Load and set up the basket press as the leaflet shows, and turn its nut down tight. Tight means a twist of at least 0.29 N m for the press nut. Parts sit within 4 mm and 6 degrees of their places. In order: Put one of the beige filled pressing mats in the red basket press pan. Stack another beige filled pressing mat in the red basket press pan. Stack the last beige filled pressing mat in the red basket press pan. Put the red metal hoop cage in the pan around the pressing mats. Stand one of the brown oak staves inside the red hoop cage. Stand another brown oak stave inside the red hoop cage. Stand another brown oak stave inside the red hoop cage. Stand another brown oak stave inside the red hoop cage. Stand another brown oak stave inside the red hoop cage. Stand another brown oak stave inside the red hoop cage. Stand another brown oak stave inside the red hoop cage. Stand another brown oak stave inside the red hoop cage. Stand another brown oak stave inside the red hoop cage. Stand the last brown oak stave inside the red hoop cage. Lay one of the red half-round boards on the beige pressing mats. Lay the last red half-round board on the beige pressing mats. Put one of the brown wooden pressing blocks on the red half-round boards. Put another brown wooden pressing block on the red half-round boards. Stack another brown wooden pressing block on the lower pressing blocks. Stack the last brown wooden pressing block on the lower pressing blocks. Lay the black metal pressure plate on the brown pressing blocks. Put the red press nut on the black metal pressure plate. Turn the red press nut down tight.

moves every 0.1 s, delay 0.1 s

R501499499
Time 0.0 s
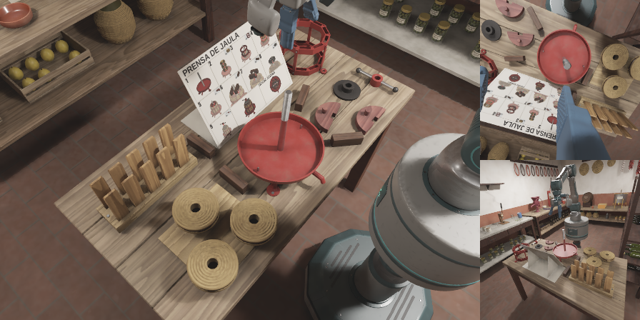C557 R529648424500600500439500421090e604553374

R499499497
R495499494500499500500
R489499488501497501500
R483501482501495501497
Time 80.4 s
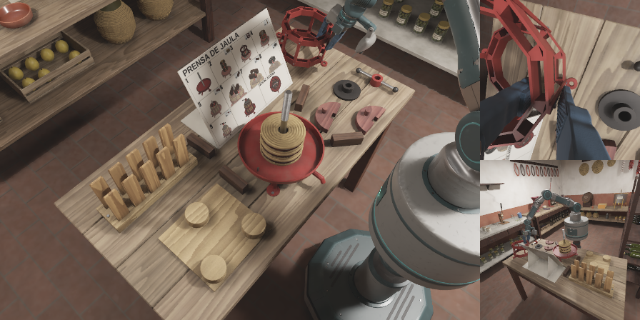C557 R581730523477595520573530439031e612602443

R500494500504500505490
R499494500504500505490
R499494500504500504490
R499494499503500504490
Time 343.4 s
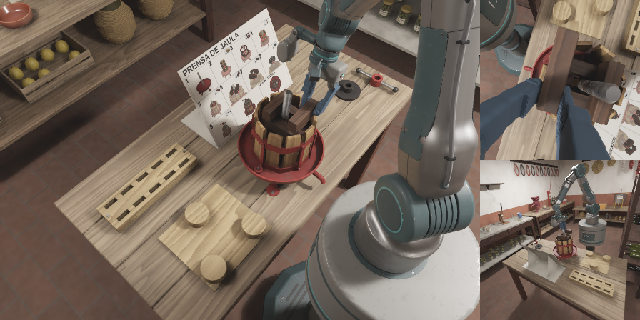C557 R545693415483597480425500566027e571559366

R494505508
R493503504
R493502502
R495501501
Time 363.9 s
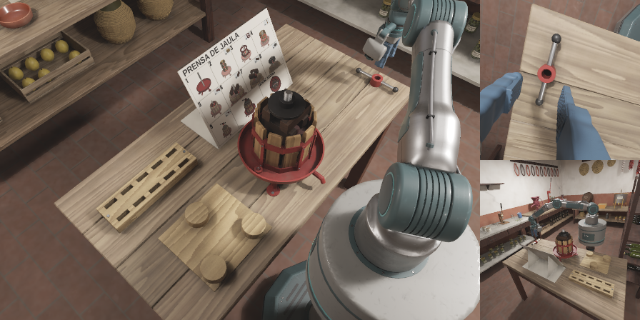C557 R626733501500600499434499424054e606630416

R502522500501500500500
R501517499
R500512499
R500508498
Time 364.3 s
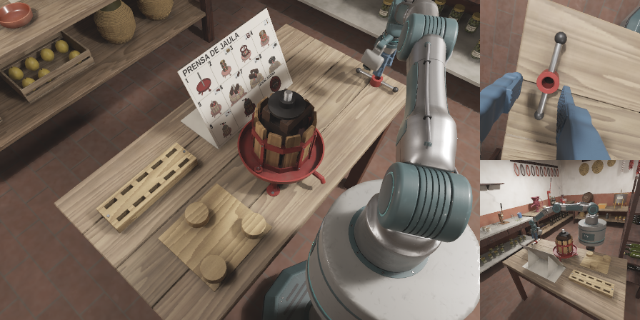C557 R628744502500600499434499424054e607640418

R499503498
hold
hold
hold
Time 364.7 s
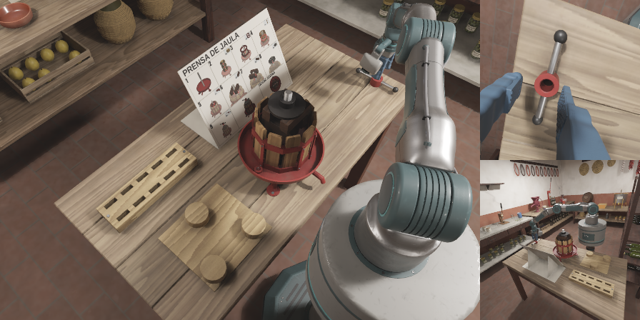C557 R627747502500600500434500425054e607642418

hold
R500501498
R499505498
R499510497
R499514497
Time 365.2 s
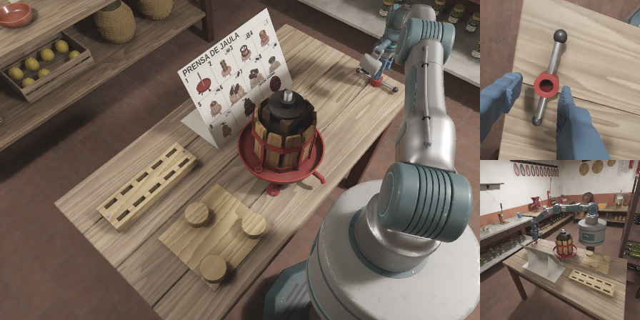C557 R627748502500600500434500425054e607643418

R499515498
R500515498
R501511499
R501508499
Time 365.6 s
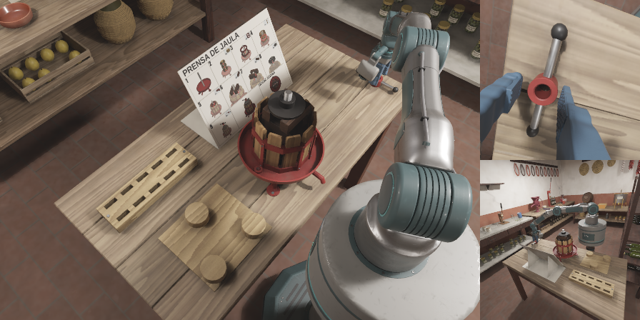C557 R627755501500600500434500425054e606648418

R501505500
R500504499
R500502498
R500499498
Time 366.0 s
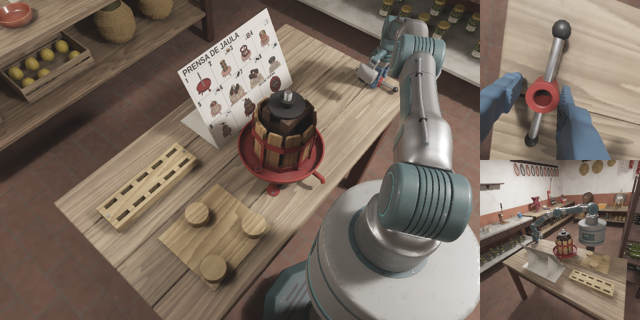C557 R627759502500600500434500425054e607653418

hold
hold
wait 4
R500497498500501500460
R500498498500501500460
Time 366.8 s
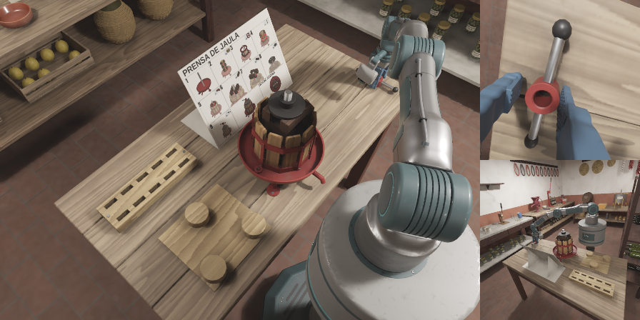C557 R627759502500600500434500425054e607654418

R500498498500500500460
R499498498500500500460
R499498498501500500490
R499498498501500500490
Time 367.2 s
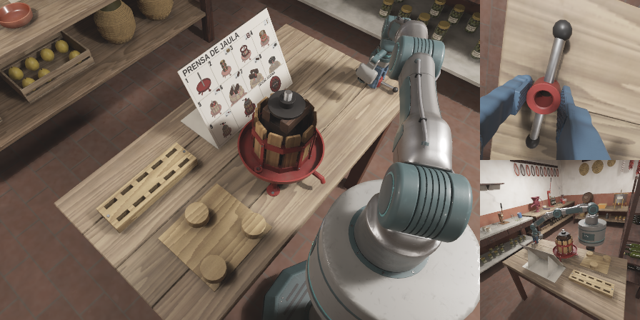C557 R627759502500600500434500425041e607654418

R500498497500500500490
hold
R500498498
hold
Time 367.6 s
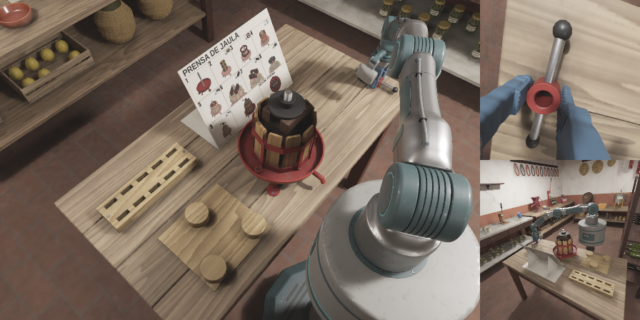C557 R627759502500600500434500425041e607653418

hold
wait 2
R500495498
R500492498
R501488498
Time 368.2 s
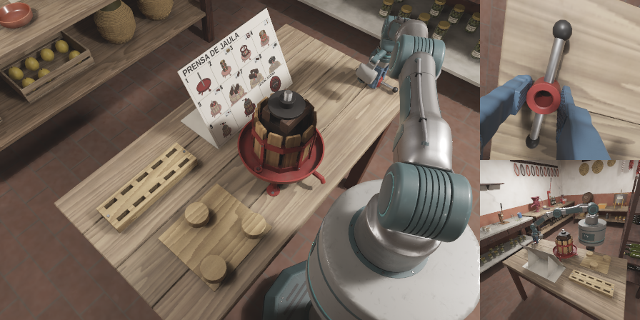C557 R627758502500600500434499425041e606654418

R501485498
R500480498
R500476497
R500471497500497500500
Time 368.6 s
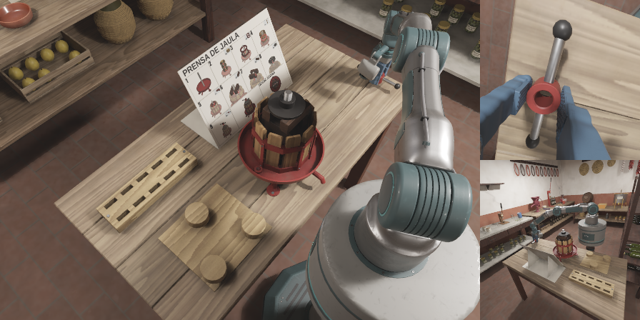C557 R628753502500600500434500425041e607648418

R500471497500495500500
R499480498
hold
hold
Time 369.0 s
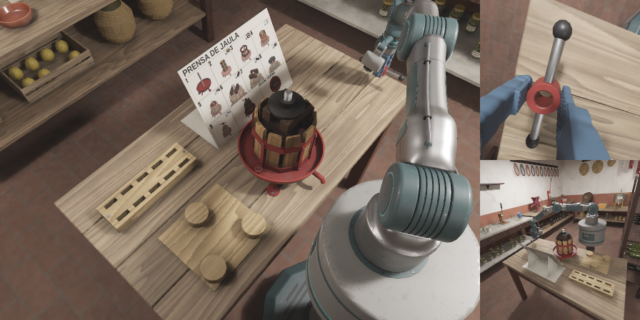C557 R627744501500600500437499422041e607639418

hold
R498480497501495499500
R496463495501490499500
R493452492501486500500
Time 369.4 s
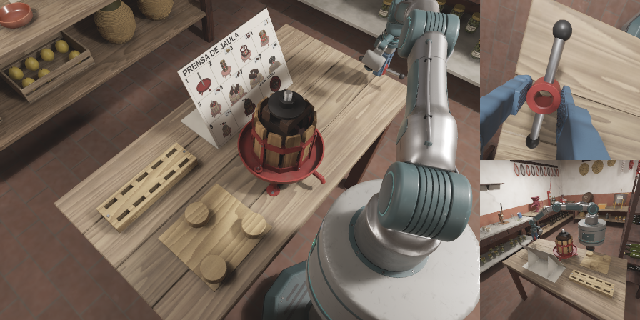C557 R627740501500600500441500419041e606636417

R492453489500484500500
R489453488499483500500
R486454487499482500500
R484459486500482500500
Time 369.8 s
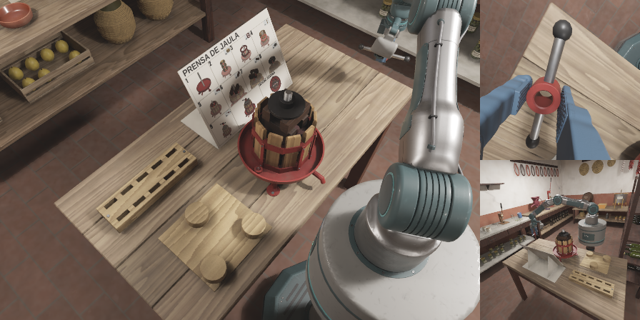C557 R623721497500600500462500408041e604617413

R484462486500482500500
R483465485500482500500
R483466483500482500500
R481468482500482500500
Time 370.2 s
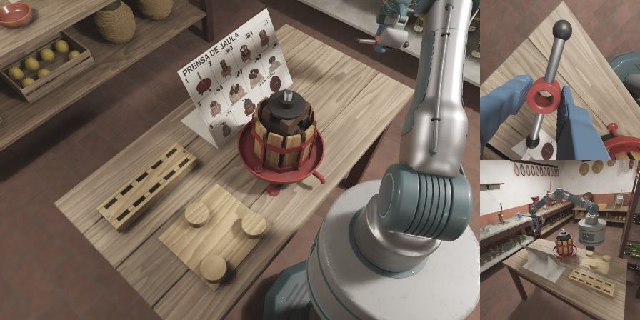C557 R616706491500600501488501401041e600601407

R480470481499482500500
R480472481499482500500
R481473480500482500500
R480475479500481500500
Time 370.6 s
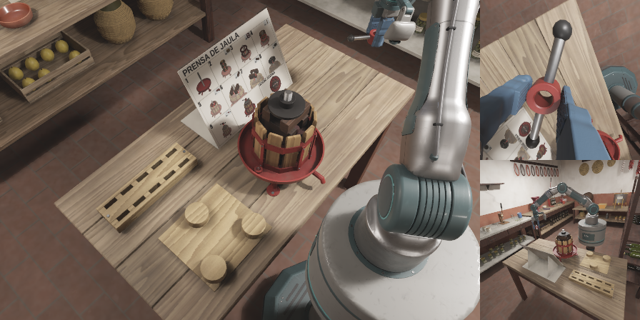C557 R608695484500600500515500401041e595589400

R480476479500482500500
R480478479500482501500
R479480480500482501500
R479481479500482500500
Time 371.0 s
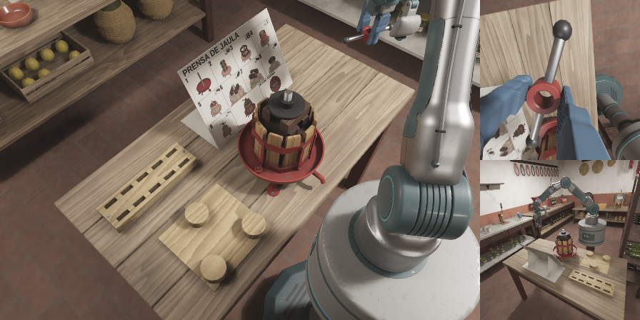C557 R599686475500600501542501409041e590578392

R478481479500482500500
R477481478500482500500
R477482478499482500500
R477483478499482500500
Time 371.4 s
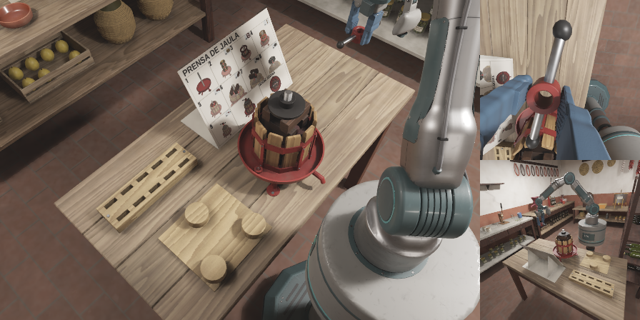C557 R589679467500600501565500424041e586570383

R477484478500482501500
R476485477500482501500
R475486475500482500500
R474488474500482500500
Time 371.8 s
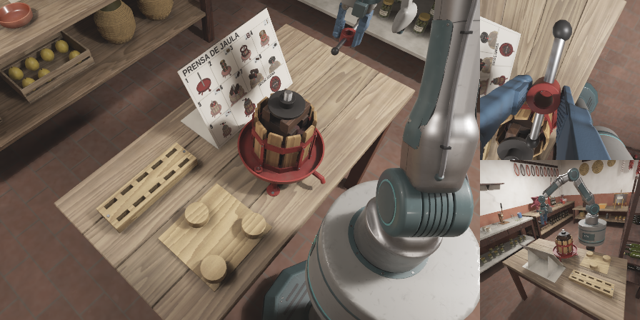C557 R579673457500600500583500444041e581564375

R473490473500482501500
R472491473500482501500
R471492472500482500500
R469493471500482500500
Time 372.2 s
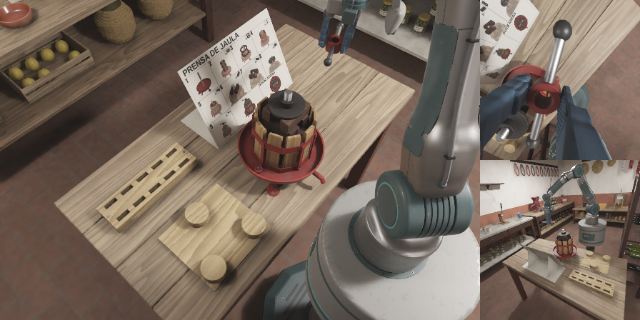C557 R568670446500600501595500469041e577558365

R468495469500482501500
R468497468499483501500
R469499468499484501500
R470502470500485501500
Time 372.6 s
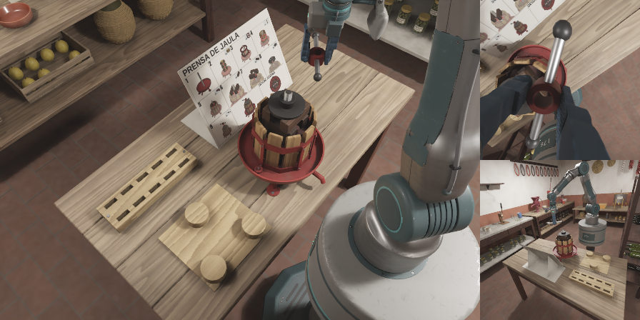C557 R554669434501600500600499494041e573555356

R473504473500487501500
R477505477500490501500
R481506480499493501500
R484507484500495501500
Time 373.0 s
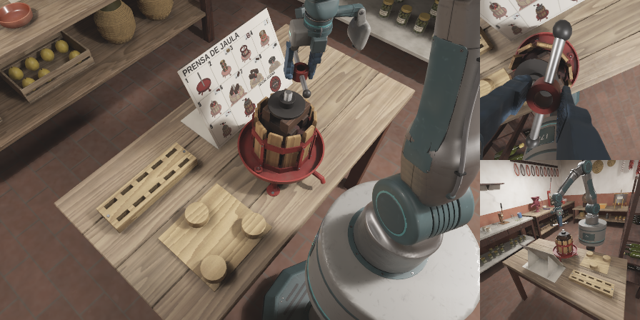C557 R543672423500600501599500512041e571553350

R487506487500496500500
R492505490500497500500
R495505493
R497504495
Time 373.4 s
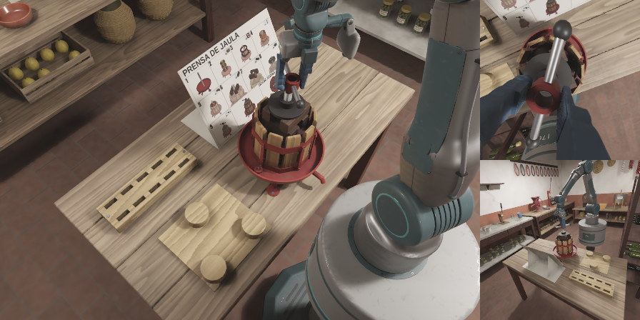C557 R539676418501600500598499518041e569553349

R498503496
R499501497500500501500
hold
hold
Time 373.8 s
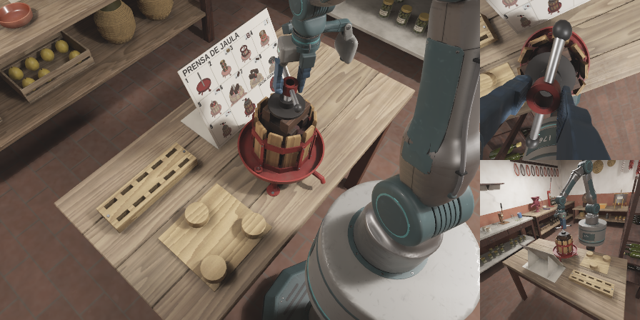C557 R538677417500600500598500518041e568553350

hold
hold
R500498499
hold
R500498499
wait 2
R500500499
R500503499
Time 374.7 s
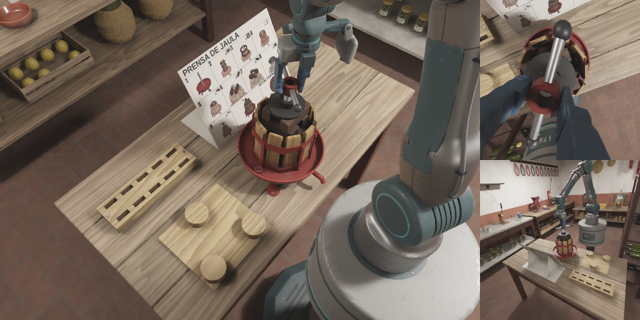C557 R538678418500600500598500518041e568553350

R500504499
R500503499
R500502499
R500501498
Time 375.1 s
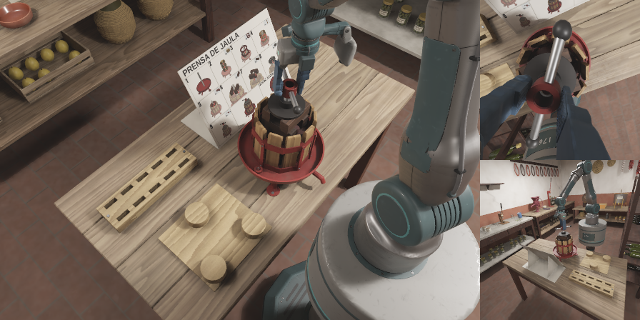C557 R538680418500600500598500518041e567554351

R500500498
hold
hold
R500500497500504500500
R500500496500508500500
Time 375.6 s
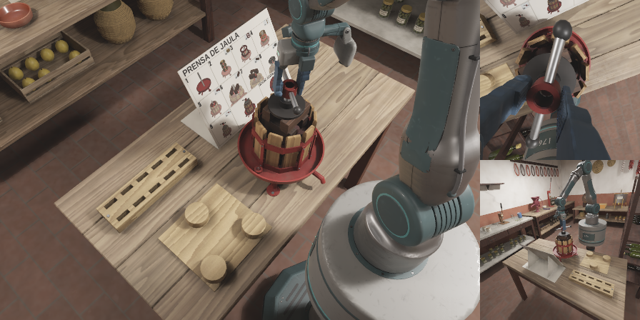C557 R538680418500600500599500517041e567554352

R500500495500513500500
R500499495500517500500
R500499494500519500500
R500499494500519500500
